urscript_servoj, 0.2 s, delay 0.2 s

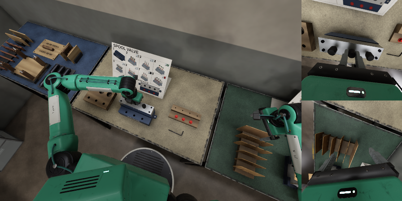R joints 92 79 -76 102 -86 105 91, 502 -518 232, 0 0 -100, 92 39 0, 110. L joints 92 40 -87 120 93 -93 74, 476 131 155, 0 0 -100, -10 -99 0, 23. Torso joints 595. Base. Camera 209 -113 942, 36 18 -92, 31 -95 -7
servoj([1.5986, 1.3835, -1.3201, 1.7829, -1.5075, 1.8406, 1.5824]) # right
rq_move(1) # right
servoj([1.5994, 0.7021, -1.5180, 2.0957, 1.6230, -1.6184, 1.2933]) # left
rq_move(203) # left
set_torso([0.595])
set_base([0.000, 0.000, 0.0000])

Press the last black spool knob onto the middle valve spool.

servoj([1.5988, 1.3843, -1.3199, 1.7835, -1.5073, 1.8406, 1.5824]) # right
rq_move(0) # right
servoj([1.5984, 0.7034, -1.5194, 2.0979, 1.6203, -1.6181, 1.2940]) # left
rq_move(168) # left
set_base([0.000, 0.000, -0.0001])
